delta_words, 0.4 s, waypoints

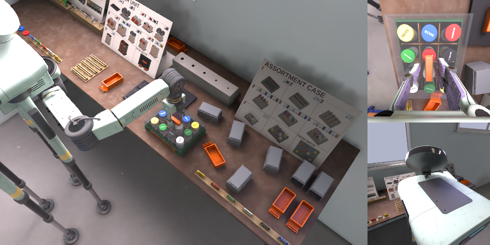R -38 1050 719, 0 100 0, 67 0 74, 40. Base. Camera 1143, 0 83 56, 100 0 0

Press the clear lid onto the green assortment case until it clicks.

R left 10 up 49 near 11 open 20 B500500500
